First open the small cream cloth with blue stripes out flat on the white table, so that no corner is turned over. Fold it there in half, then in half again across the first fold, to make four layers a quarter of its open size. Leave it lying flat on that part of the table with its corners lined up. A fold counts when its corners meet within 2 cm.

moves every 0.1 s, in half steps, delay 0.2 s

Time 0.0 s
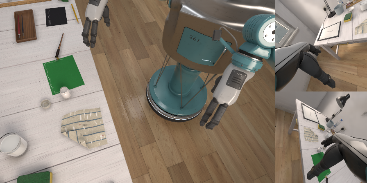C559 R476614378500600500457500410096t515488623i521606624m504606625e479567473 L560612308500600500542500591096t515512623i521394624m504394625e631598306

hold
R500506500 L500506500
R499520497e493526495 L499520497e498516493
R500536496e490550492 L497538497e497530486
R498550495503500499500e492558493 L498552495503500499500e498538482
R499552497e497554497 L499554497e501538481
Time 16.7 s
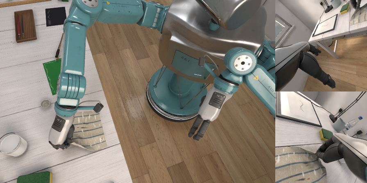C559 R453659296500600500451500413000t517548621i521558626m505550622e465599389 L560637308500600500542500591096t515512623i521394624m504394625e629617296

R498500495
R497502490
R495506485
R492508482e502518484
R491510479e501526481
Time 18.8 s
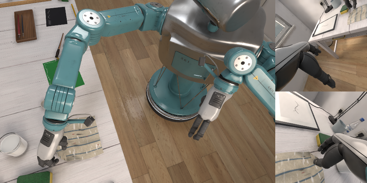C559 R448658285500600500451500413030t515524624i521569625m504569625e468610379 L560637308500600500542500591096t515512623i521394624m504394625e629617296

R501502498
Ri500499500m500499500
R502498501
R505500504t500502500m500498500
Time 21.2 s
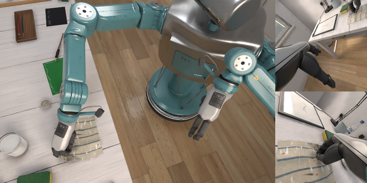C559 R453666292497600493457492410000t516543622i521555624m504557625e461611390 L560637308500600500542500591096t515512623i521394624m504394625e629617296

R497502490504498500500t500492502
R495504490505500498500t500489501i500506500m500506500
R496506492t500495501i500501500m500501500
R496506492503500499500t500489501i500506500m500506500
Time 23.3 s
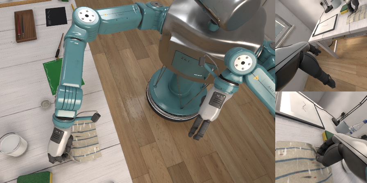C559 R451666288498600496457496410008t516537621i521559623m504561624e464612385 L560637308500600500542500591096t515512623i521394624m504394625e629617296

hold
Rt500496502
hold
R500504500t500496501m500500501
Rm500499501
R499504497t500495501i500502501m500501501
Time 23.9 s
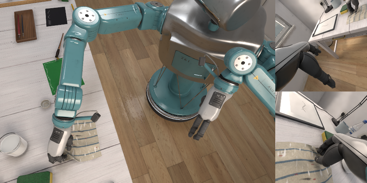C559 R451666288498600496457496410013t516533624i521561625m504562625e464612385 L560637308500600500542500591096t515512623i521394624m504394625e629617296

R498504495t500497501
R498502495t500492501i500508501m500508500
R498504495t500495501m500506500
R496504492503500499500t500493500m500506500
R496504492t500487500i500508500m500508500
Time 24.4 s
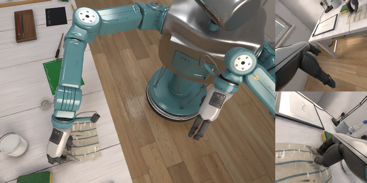C559 R451665287498600496457496410022t515529624i521566626m504566625e464612383 L560637308500600500542500591096t515512623i521394624m504394625e629617296

R498498495t500482500i500511500m500512500
R499490497t500490500i500503500m500503500
R501482498500498500500t500492500i500501500m500501500
R501478498500494500500t500501500i500500499m500500499
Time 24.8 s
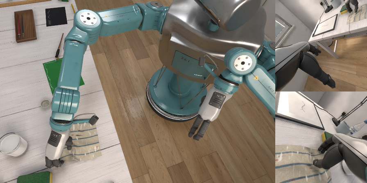C559 R450665286499600498457498410046t515515624i521576626m504576625e465612382 L560637308500600500542500591096t515512623i521394624m504394625e629617296

R503472499500490500500t500502500i500502500m500503500
R504464501503488499500t500505500i500501500m500501500
R508462503503486499500
R512464502503484499500t500501500i500499500
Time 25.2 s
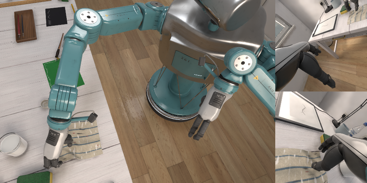C559 R451660286499600498462498407047t515514624i521577626m504577625e466610382 L560637308500600500542500591096t515512623i521394624m504394625e629617296

R512474502503486499500t500502500i500497500
R513484500503490499500t500501500i500499500
R508492501502494501500
Rt500501500m500499500
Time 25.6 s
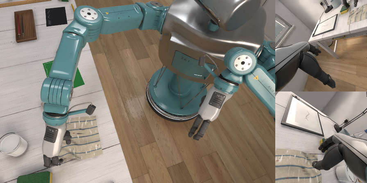C559 R453653286500600500472500404043t515517624i521575626m504576625e467609382 L560637308500600500542500591096t515512623i521394624m504394625e629617296

hold
hold
L497500501500502500500e502492501
L494500500t500499500e504486501
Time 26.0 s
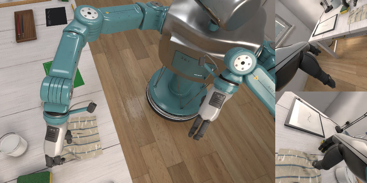C559 R454653286500600501474500404042t515518624i521575626m504575625e467608382 L560637308500600500542500591096t515512623i521394624m504394625e629617296

L488500498498506499500i500501500m500501500e501484503
L484498498496508500500i500502501m500502500e501482503
L477500498494510500500e501480503
L472500496494514500500t500498501i500502501m500503500e500474504
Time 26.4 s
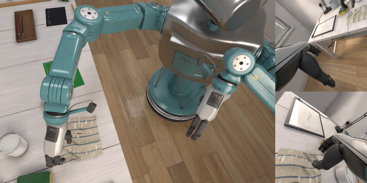C559 R454653286500600501474500404042t515518624i521575626m504575625e467608382 L558637308500600498546502589096t515511623i521396625m504395625e629614296

L467502496493518502500m500502500e500474506
L463502495491518501500t500497501i500503500m500503500e498476506
L461500496490520503500t500494501i500502500m500501500e490486505
L457502495489522502500t500489502i500505501m500502500e485500501
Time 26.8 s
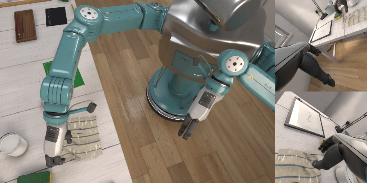C559 R454653286500600501474500404042t515518624i521575626m504575625e467608382 L551638307499600493556506583096t515509624i521398625m504397625e628608298

L452506491489526502500t500498500i500501500m500501500e483508500
L450506492489528502500t500492501i500507501m500505500
L449504494487528501500t500502499i500500499m500502500
L447506489487528501500t500499500i500501500
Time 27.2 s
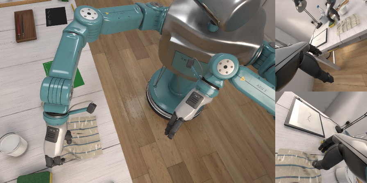C559 R454652286500600500474500404042t515518624i521575626m504575625e467608382 L541638306496599485570513570086t515502625i521402626m504400625e625609298

L445508488487530501500t500487501i500508501m500505501
L447508489484532503500t500498499i500504500m500505500
L446508491484534503500m500505500
L444508490484534503500t500503499i500499499m500504500
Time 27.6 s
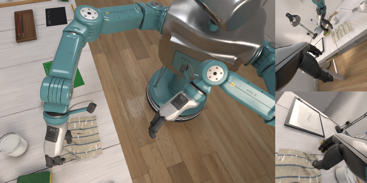C559 R454653286500600501474500404042t515518624i521575626m504575625e467608382 L529640303491597476584520551072t516494626i521409627m504405626e620612298

L444510490484534503500t500499500i500502500m500505500
L446514491484536503500t500495500i500502500m500501500
L448514489485536501500t500484500i500509501m500504500e487512501
R500500500500498500500i500499500 L449512488482536502500t500497500i500503500m500504500e484508503
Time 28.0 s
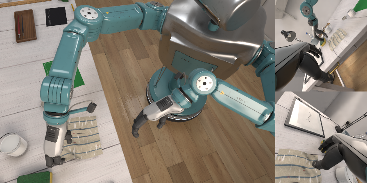C559 R454653286500600501474500404042t515518624i521575626m504575625e467608382 L517642301483593468593525525072t515496625i521409626m504409626e616616299

R498500499500494500500t500501500m500499500 L451512488482536502500t500498500i500502500m500505500
R496502499500492500500t500502500 L453514489484536503500t500499500i500503499m500505500
R496504499500490500500t500504500i500497500m500499500 L455514490484536503500t500498500i500502500m500505500
R496502499500490500500t500502500i500498500m500498500 L457516488484536503500t500497500i500503500m500505500
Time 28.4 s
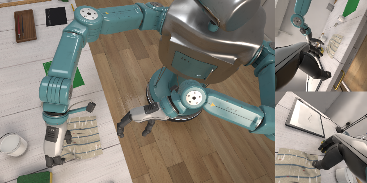C559 R453653286499600501477500403041t515519624i521574626m504575625e466609381 L506644298473589463596527496061t515490625i521414626m504414626e612618299

R496502499500488500500t500503500i500497500 L459518489484534503500t500497500i500504500m500505500
R494504498500486500500t500507499i500494499m500497500 L462518488485534501500i500506500m500505500
R494504498500484500500t500501500i500498500m500499500 L463518491483534500500t500497500i500504500m500505500
R494504498500484500500t499500500m500498500 L466518489484534503500t500497500i500505500m500505500
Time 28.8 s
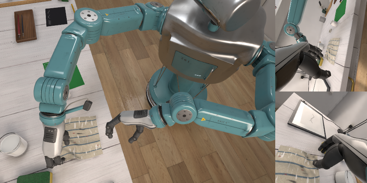C559 R452653286499600500486500401034t516523624i521571626m504573625e467611381 L497648296463584461591526469052t515486625i521419626m504420626e607621301

R494504498500484500500 L468518488484532503500t500496500i500505500m500505500
R494504498500482500500t500501500i501500500m500498500 L470518489485530501500t500496500i500506500m500506500
R496504499500484500500t500503500i500497500m500499500e504522489 L472516490485528501500t500496500i500506500
R496504500500488500500t500501500i500498500m500498500e504526489 L474518490487528501500t500495500i500506500m500504500e465514521
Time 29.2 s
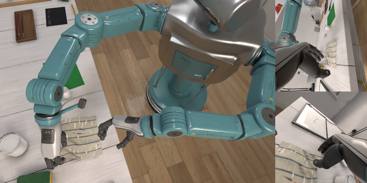C559 R451654285499600500498500400032t515523624i521570626m504571625e467613379 L489651294453579462581523446042t515482625i521425626m504426626e601627304

R496504500500492500500t500503500i500497500m500499500 L477516492487526501500t500495500e465504521
R497502501500494500500t501508498i500494498m500497499 L480516490487524500500t500494499i500505499m500503499e464502523
R499502502500496500500t500501500i500499500m499500500 L482514491489522500500t501484496i500511497m500507498e463500525
R497502501500496500500t500504499i500496499m500498500 L484512492491520501500t500497500i500502500m500503500e464496527
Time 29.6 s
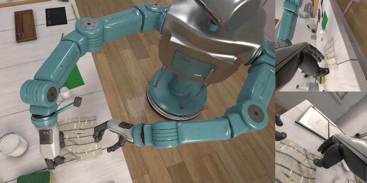C559 R450655285499600500505500400027t515526624i521567626m504569625e468616377 L484654293446576465570518431032t516477625i521431626m504430626e595629307

R497500501t499498501i500502501 L487508495491518501500t500497500i500502500m500501500e464494529
R499502502500496500500t500501500i500499500m500499500e502494501 L489508496491514501500t499504501i500496501m500499501e465494532
R497504503500496500500t500507499i500496499m500498499 L491510495494512500500
R495500502498496499500t500499500i500501500m500499500 L492508497496510500500i500499500
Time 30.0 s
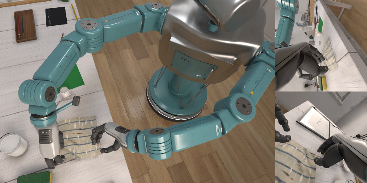C559 R450655286499600500508500400022t515528624i521565625m504567625e468617377 L481657291440573468558513420022t516471624i521435625m504434625e585628315

Rt500498501 L494506498496506500500
R497502501500498500500m500500501
L500500500498502499500
L500500500
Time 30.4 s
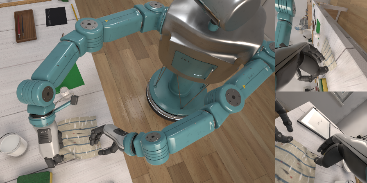C559 R449655286500600499510499401022t515529624i521565625m504566625e468617377 L480658291438572470554511417024t515472624i521434625m504434625e580627321

hold
hold
hold
hold
hold
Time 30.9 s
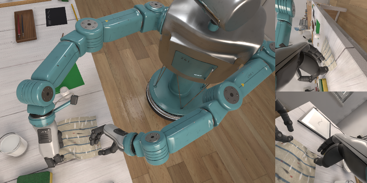C559 R449656286499600500511500401023t515528625i521565625m504566625e468617377 L480658291438572470554511416024t515472624i521434625m504434625e578626322

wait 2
R501502498 L498502499
R501504498500502500500 L497504501
Re498510499 L497506503
L499508502e503504497
Le507504492
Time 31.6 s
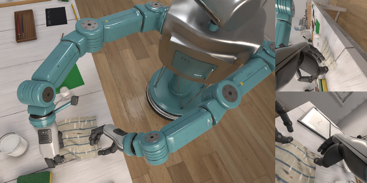C559 R449656286499600500510500400023t515528625i521565625m504566625e468617377 L479659291438572470554511416024t515472624i521434625m504434625e577626324

hold
hold
hold
hold
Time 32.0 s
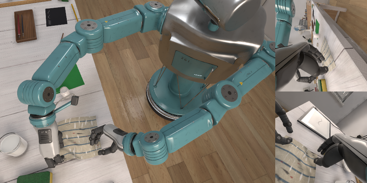C559 R449656286499600500510500400023t515528625i521565625m504566625e468618377 L479660291438572470554511416024t515472624i521434625m504434625e578626323

R500502500 L500502500
R499514497e496500500 L498516499503500499500e501518492
R499530497e489504502 L497532501e514552469
R499536497e485508505 L496536499e518580462
R500520500e486500508 L500516496497500501500e508576477
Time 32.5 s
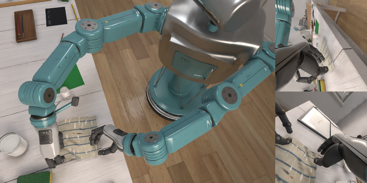C559 R449659286499600500510500400023t515528625i521565625m504566625e467618377 L479664292439573471553511416024t515472624i521434625m504434625e579631320

R500500504e493490508 L501498496t500501500i500499500e499548497
Lt501497500i500501500m500501500e496518505
Lt501493499i500504499m500503499
L500502500t501490498i500506499m500504499
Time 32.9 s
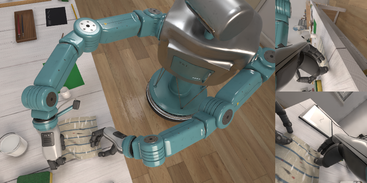C559 R449662286499600499510500400023t515528625i521565625m504566625e465618378 L479665291438573470553511416024t515472624i521434625m504434625e580642318

Lt500502501i500499501m500499500
R501502498500502500500 Li500497501
R501502496500504500500 Lm500498501
R500502494500506500500 L500500500498498499500
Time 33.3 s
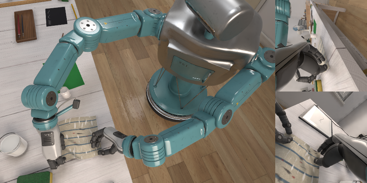C559 R449662286499600500509500400023t515528625i521565625m504566625e465618378 L479665291438573470553511416019t516469624i521436625m504435625e579642318

R499504491500508500500 L500500500496498499500e503494499
R500508489500510500500 L499502502494500498500t500501500e502490501
R502512490500514500500 L500502500493500495500e500490500
R499514491501514498500 L500504500495500496500e499496497
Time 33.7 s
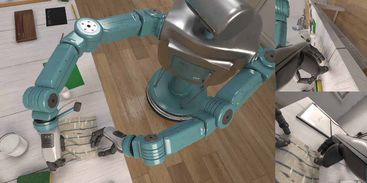C559 R449662284500600500504500400023t515528625i521565625m504566625e466617377 L479665291439572468554508416022t515471625i521434625m504434626e580641318

R499512491501514498500 L498502499495500496500e501494498
R500510496500512500500 L500502500495500496500e501494498
R501510498500510500500 Le501496498
R501508498500506500500 L501502498498500499500
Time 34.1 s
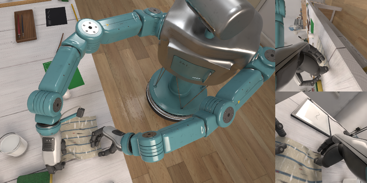C559 R449665283500600500493500400023t515528625i521565625m504566625e467617376 L479665291441573465554503416023t515472624i521435625m504434626e580640318

hold
R500504500 Li501500500
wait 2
L501504498508500503500
Rt500502500i500499500m500498500 L501506498514500507500t500499500i500502500m500501500e509506493
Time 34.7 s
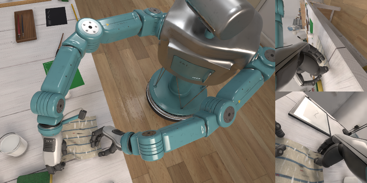C559 R449666283500600500491500400023t515528625i521565625m504566625e466617376 L479665291441573464554503416023t515472624i521434625m504434626e580640317

Rt500506499i500498500 L500506500511500506500t500496499m500502499e510504491
R499504502t501511498i500495499m500497499 L500506500505500504500t501491498i500505499m500503499e506500496
R499502504t502517495i500491497m500495498 L497504501504500501500t501485496i500508497m500505498e503500499
R499502504t502517495i500490497m500494498 L497504501504500501500t501484495i500510497m500506498
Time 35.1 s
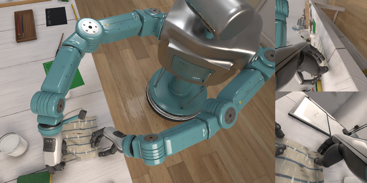C559 R449666283500600500491500400019t515531624i521564625m504565625e466617377 L479666291438573469554510417020t515470624i521436625m504436625e581640316

R499502502i500492498 L497504501504500501500t501488496i500509497
R499498502m500497499 L499502502503500503500
R500498504t500506498i499494499m500497500 L499502502t500496499i500505499m500502500e503496499
R500500504 L499502504502500501500t500499500i500502500e502492501
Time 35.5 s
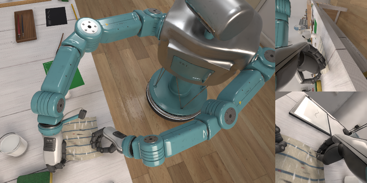C559 R449666283500600500491500400000t516545620i521556623m504559623e466617378 L478666292437572471554514417000t516455620i521444623m504442623e582641316

R502500507t501505498i499495498m500497500 L499502504502500501500t500497499i500503499e500494500
R502502505t501505498i500494498 L497502503t500498500i500503500m500501500e501500498
R500500504m500498499 L497502501502500501500t501496499i500504499m500502500e501498498
R500500504 L497502501t501494498i499505499m500502500e500498500
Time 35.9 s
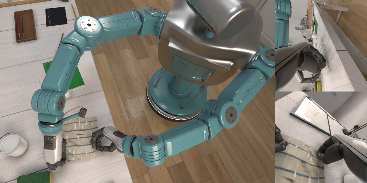C559 R450666285500600500491500400000t516548620i520554623m504556623e465616379 L478666292436572472554516417000t516455620i521445623m504443623e582640315

Rt501505498m500498500 Lt501493498m500503500
Lt501493497i499505498
Rt501506498 Lt501493497i500506498
Ri499494498 Lt500505504i501499502m500501502
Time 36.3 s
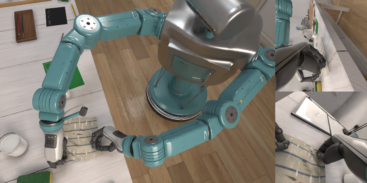C559 R450666285500600500491500400000t516548620i521553623m504554623e464616380 L478666292436572473554516417000t515455621i520445623m504446623e582640315

R499502502 Lm500501502
Rt501506498m500498499 Lt500503503i501500502m500502502
Lt500497501i500502501m500504500
R500500500i500493497 Lt500495500i500503501m500505500
Rt502507497 Lt500494500i500504501m500506500
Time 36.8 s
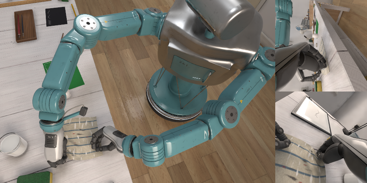C559 R450666286500600500491500400000t515548620i520554624m504554623e464616380 L478666293436572473554516417000t515459625i521447625m504447626e582640315

Li500505499
Lt501494498i500503499m500502499
Lt502484495i499509497m500505497
Lt503477492i499512495m500507496
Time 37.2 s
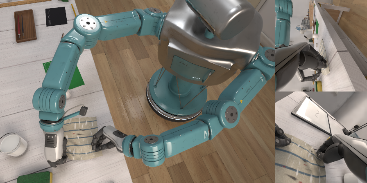C559 R450666286500600500491500400000t515549620i521553624m504554623e464616380 L478666293436572473554517417000t514459626i521450626m504452627e582640315

Lt503475491i499514494m501508496
hold
hold
Lm500508496
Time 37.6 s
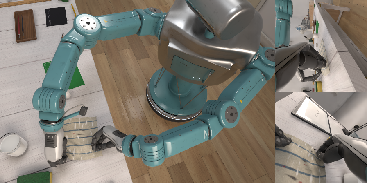C559 R450666286500600500491500400000t515549620i521553624m504554623e464616380 L478665293436572473554517417000t515455625i524451625m504452626e582639315

hold
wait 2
Li494510496
hold
hold
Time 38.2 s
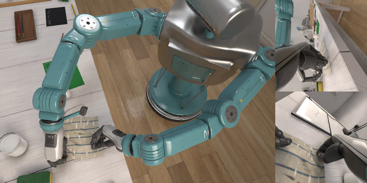C559 R450666286500600500491500400000t515549620i521553624m504554623e464616380 L477664293436571473554517417000t515453625i525454624m504452626e582639315

Li497513494
hold
hold
Li495510495
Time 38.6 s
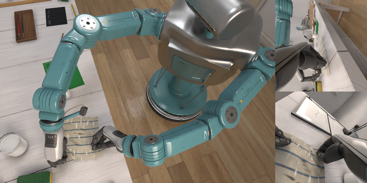C559 R450666286500600500491500400000t515549620i521553624m504554623e464616380 L478665293436572473554517417000t514453624i523453624m504452626e582639315

Li495508496
hold
hold
Li498509495
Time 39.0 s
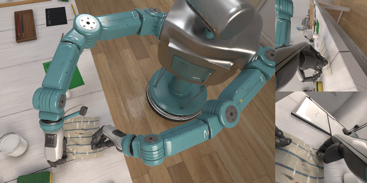C559 R450666286500600500491500400000t515549620i521553624m504554623e464616380 L478665293436572473554517417000t514452624i523455624m504452626e582640315

Li498510495
Li498510496
Li496506497
hold
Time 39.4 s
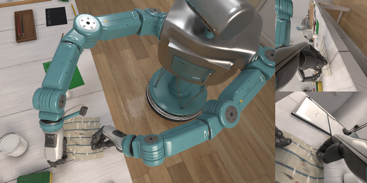C559 R450666286500600500491500400000t515549620i521553624m504554623e464616380 L478665293436572473554517417000t515451624i524457623m504452626e582639315

Li496506497
Li497507497
hold
Li498508496
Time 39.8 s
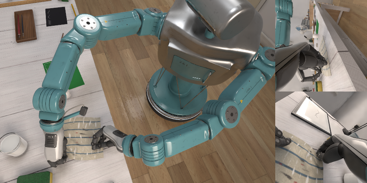C559 R450666286500600500491500400000t515549620i521553624m504554623e464616380 L478665293436572473554516417000t514451624i522456623m504451626e582639315

R498498499 L497504501
R498494499 L499500502
R498492499t501504499i500495498m500499500 L501500496t502487494i496505497m500506496
R496494499497500501500t501497501i500499500m500501501 L503500492500502500500t501497498i497498500m500501497
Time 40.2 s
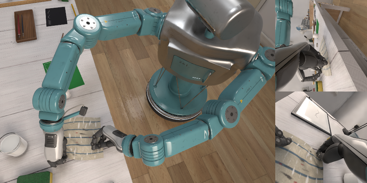C559 R450665286500600500491500400000t515549620i521553624m504554623e464616380 L478665293436572473554516417000t515450624i524457623m504452626e582639315

Rt500485504i500508502m500508502 L502500490500504500500t501506500i497495501m500497499
R496500499498500499500t500484504i500508502 L501498492500504500500t502512501i500489502m500494499
R496500500496500499500t500486503i500508501m500507501 L503498492t502511502i500493502m500497500
R496502500t500488501i500508500m500508500 L503500491500504500500t502516502i501487502m500492500e475468527
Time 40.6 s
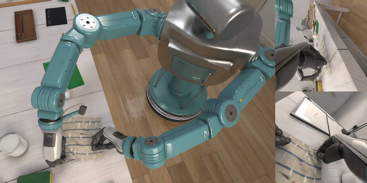C559 R449664285500600499491499400001t516541623i521557625m504558625e464616381 L478665291436572474552516416000t513450622i521454623m503449626e580636317

R496500500497500501500 L505502493t502521504i500482503m501488501e474468531
Lt502523504i500481503m500487501
Li500485502m501491500
Lt501507500
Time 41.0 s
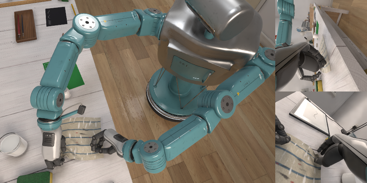C559 R448664285500600497491497400022t515528625i521565625m504566625e463616381 L479665290435572476550517415000t512457622i521448623m503442625e576632321

Li500497500
Lm500499500
R500502500 L500502500498500499500
R502506501 L501504498494500498500e504504495
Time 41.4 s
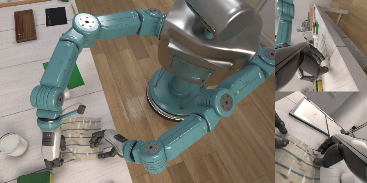C559 R448664285500600497491497400026t515526625i521567625m504567625e463616382 L479665290435572475551516415026t515473624i521433625m504433625e576632322

R504508501498500499500 L501506498493500495500e508510490
R502510501 L501508498e509510488
R500512500 L498508499498500499500e507508492
L500508500e506506496
